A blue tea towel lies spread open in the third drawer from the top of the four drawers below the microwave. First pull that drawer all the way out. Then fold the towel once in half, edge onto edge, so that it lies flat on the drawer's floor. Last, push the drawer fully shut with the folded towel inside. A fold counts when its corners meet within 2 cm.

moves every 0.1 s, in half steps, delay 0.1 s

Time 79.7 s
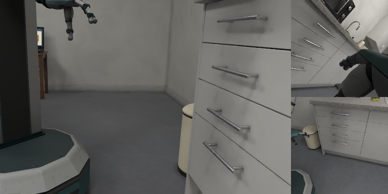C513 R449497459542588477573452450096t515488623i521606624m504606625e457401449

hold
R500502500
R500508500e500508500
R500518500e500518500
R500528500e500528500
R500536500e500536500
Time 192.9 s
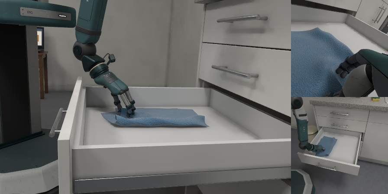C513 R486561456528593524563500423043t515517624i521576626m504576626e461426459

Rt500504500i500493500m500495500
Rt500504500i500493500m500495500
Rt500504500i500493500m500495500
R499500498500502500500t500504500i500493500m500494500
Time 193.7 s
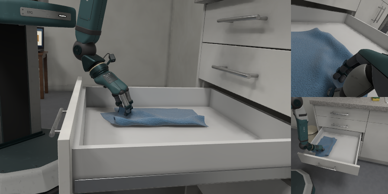C513 R486561456529593523563500422019t516527624i521559625m504563626e461425459

R500498500t499505500i500494500m500494500
Rt499505500i500493500m500494500
Rt500506500i500493499m500494500
Rt500506499i500493498m500494499
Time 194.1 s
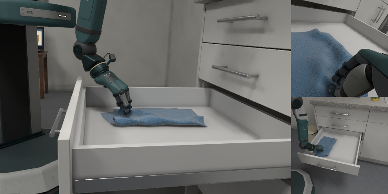C513 R486560455529593523563500422008t515531625i521553626m504555626e461425459

Rt500507499m500494499
Rt500507500m500494500
hold
Rt500505499m500499499
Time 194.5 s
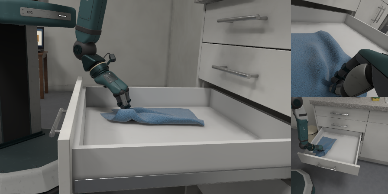C513 R486560455529593523563500422000t515534625i522550625m504549626e461425459

R500498500t501511496i499492497m500496497
R498488501t501516495i498489496m500494497
R499474503i498489496
R499466503
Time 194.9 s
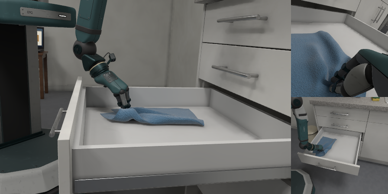C513 R486559456529593523563500422000t515534625i521550626m503549626e460422459

R499468503
R499480503500500500500
hold
hold
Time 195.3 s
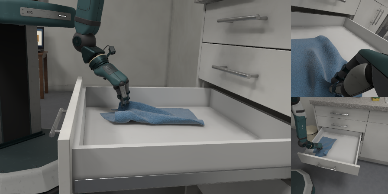C513 R486553456529593524563500422000t514534626i521549625m503549626e459418460

hold
hold
R491492493
R482486488499502503500
R478486481497504503500
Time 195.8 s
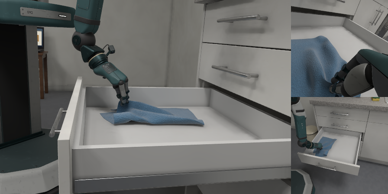C513 R484552455528593523562500422000t514534626i521549625m503549626e458416459

R478490476497504503500
R480496476497502503500
R482498477497502503500
R490500485
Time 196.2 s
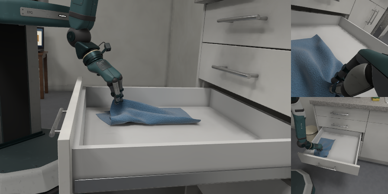C513 R480551450527594520561500420000t514534626i521549625m503549626e455415455

hold
hold
R499500498500500500500
R499500496
R498506490499500503500
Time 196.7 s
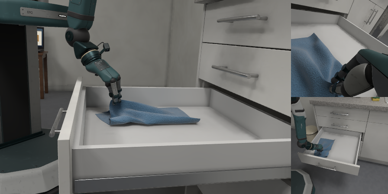C513 R480551449526594520560500420000t514534626i521549625m503549626e455415455

R497514482499502503500
R495518476497502503500
R493520477497502503500
R495518476497502503500
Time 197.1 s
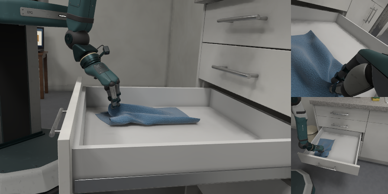C513 R479554445524595518560500420000t514534626i521549625m503549626e454417452

R496516478497502503500
R497510486
hold
Rt502518494i499490496
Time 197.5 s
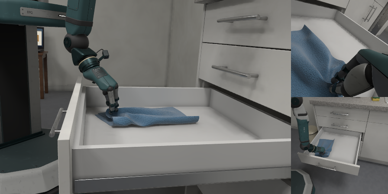C513 R478557442523596517559500419000t514534626i521549625m503548626e454419450

hold
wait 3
R497504497502500506500
R493508494502498510500
R492508495502498512500
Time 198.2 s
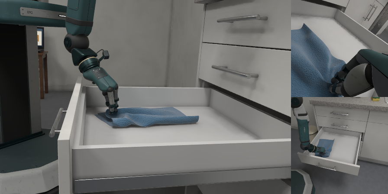C513 R477557442520596518559502420000t514534626i520549625m503548626e453419449

R492508497502498512500
R495506498503498507500
hold
hold
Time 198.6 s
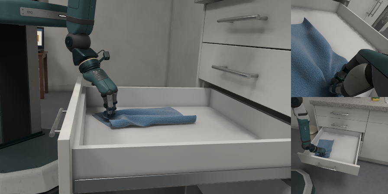C513 R476559441515597520560507420000t514534626i520549625m503548626e453418449

hold
R501500497t502515495i500493497m501498498
R503500497t501502498i501507501m501510500
R502500495t501488499i501520502m500523500
R502500495t501482499i500526500m500526500
R502500495500500500500t500482500
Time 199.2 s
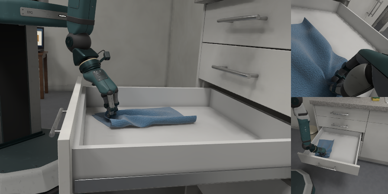C513 R477559440515597519560507420017t515530624i522561627m504563626e452418448

R503500497t500491500i499511499
R503500497
R503500497
R502500495
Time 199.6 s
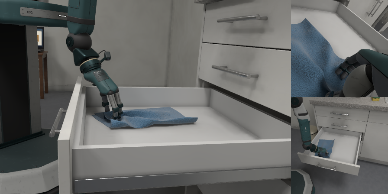C513 R477559440515597519560507420044t515517624i521576626m504576626e452418448

R502500495
R502500495
R503496497
R503482497500500500500
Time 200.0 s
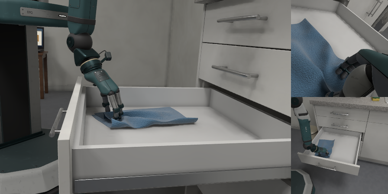C513 R478559439514597519560507420045t515517624i521576626m504576626e452418448

R500466496
R499454492498496505500
R496452491498490511500
R497458486496484517500
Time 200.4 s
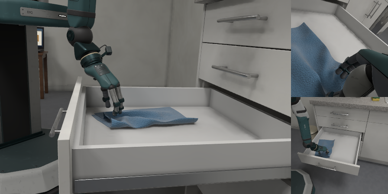C513 R478552438512597519561507421045t515517624i521577626m504576626e448409450

R494468485495478521500
R496476484495476521500
R496480484497476520500
R495484487498482516500
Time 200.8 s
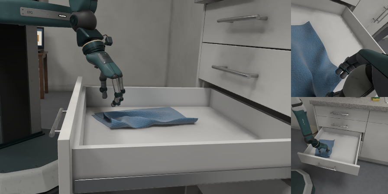C513 R476545435496599516571514431045t515517624i521577626m504576626e444402451

R496488491498486511500
R498494494500492506500
hold
hold
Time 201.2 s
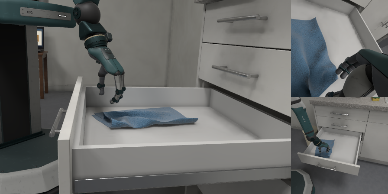C513 R475543433487598515575519437045t515517624i521577626m504576626e443400452

R500498500500500500500
R500500500t500497500i500504500m500504500
R505504496500506494500
R512508493500514489500t500497500
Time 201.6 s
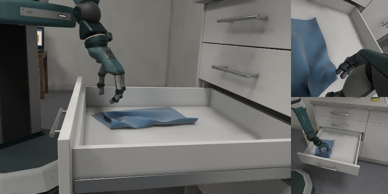C513 R475543433487598515575519437048t515516624i521578626m504578626e443400451

R520510490502522482500
R525512486502526478500
R527514485501528476500
R527514485503526473500
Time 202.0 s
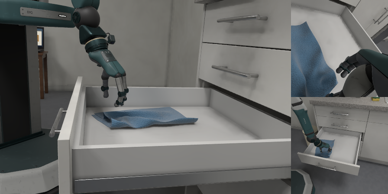C513 R480545430503599517566511426052t515514624i521580626m504580626e445405450

R525514486503526473500
R523514487503524475500
R517510489504518481500
R512506493501512487500
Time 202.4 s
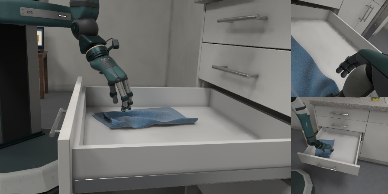C513 R486548428523596517553502415052t515514624i521580626m504580626e448411447

R505504496
hold
hold
hold
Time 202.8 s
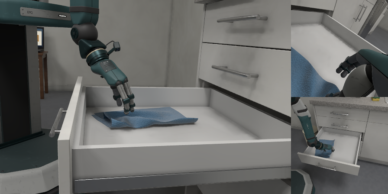C513 R487549427527595516550500414052t515514624i521580626m504580626e448412447

R493514498500506494500t500489500i500511500m501511500
R486530497500510489500t500486500i500514500m501514500
R486540497501510491500
R492540497500506494500
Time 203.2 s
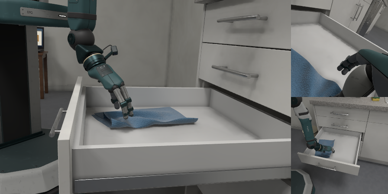C513 R486554427533593515546498411076t515502625i521593626m504593626e450418445

R497532499
R498524501
R500518500
R499518498
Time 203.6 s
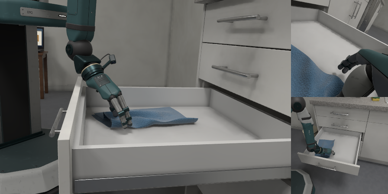C513 R485559426534593514545497411080t515499624i521594626m505594626e451424443

R499512498
hold
hold
hold
Rt500512500i500490500m500489500
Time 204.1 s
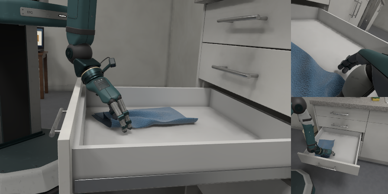C513 R485561426534593514545497411080t515499624i521594626m505594626e451426443

R503500497
R504500494t500511500i500490500m500489500
R503500492t500510500i500490500m500488500
Rt500510500i500489500m500489500
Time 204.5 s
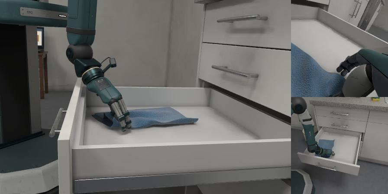C513 R486561425534593514545497411053t515513625i521582626m505580626e451426442

R502498495t500509500i500494500m500494500
R502498495501500502500t500503500i500495500m500497500
R502500493t500499500
R502500493t500503499i500494499m500496499
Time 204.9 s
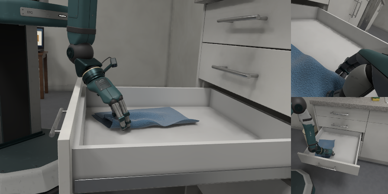C513 R486561424534593514545498411039t515519625i521573626m505573626e451425442

R502500495t500500499i500498500m500499500
R504500494t500502500i501500500
R504500494
R502500493500500500500i500501500
